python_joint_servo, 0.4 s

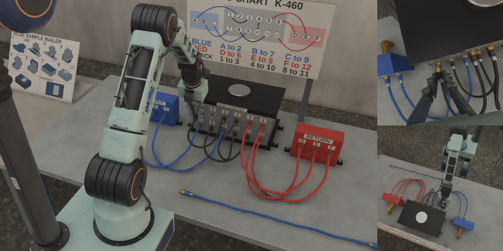R joints -3 39 1 96 -3 30 7, 627 31 975, 26 0 -97, -2 -100 0, 16. Torso joints 436. Base. Camera -427 -351 1782, 74 29 -61, 37 -93 0
arm.servo_j([-0.049, 0.684, 0.017, 1.673, -0.061, 0.523, 0.124])
arm.gripper.move(0.016)
torso.move(0.436)
base.move(0.000, 0.000, 0.000)

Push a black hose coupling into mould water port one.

arm.servo_j([-0.046, 0.719, 0.019, 1.611, -0.060, 0.552, 0.120])
arm.gripper.move(0.000)
